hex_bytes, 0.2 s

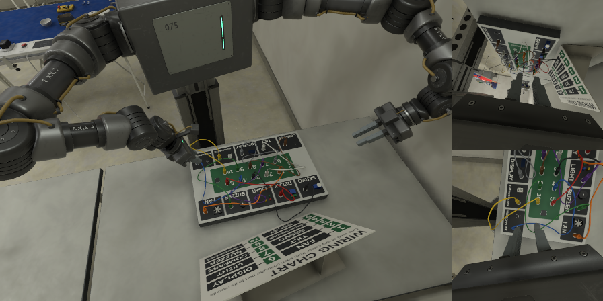R -148 662 437, 36 91 21, 51 0 -86, 27. L 376 604 446, -77 64 -9, 11 0 -99, 22. Base. Camera 831, -5 82 57, 100 6 0

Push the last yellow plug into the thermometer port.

68997064088A744696C06800800800800800800CCF800800800
